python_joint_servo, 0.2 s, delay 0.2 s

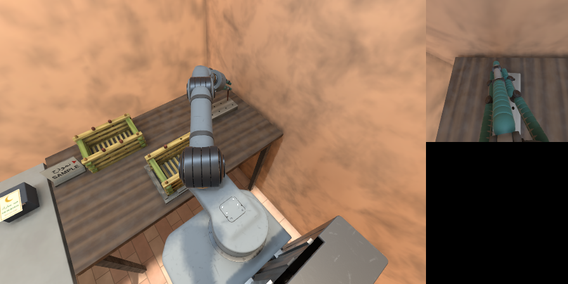R joints 0 34 81 41 -73 40 47, 696 -500 141, 20 -73 -65, -75 -54 38, 18. Torso joints 855. Base. Camera 0 125 860, 48 -35 -80, -59 -80 0
arm.servo_j([0.005, 0.586, 1.406, 0.714, -1.275, 0.690, 0.828])
arm.gripper.move(0.018)
torso.move(0.855)
base.move(0.000, 0.000, 0.000)

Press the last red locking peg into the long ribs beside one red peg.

arm.servo_j([-0.111, 0.665, 1.178, 0.879, -1.239, 0.822, 0.765])
arm.gripper.move(0.000)
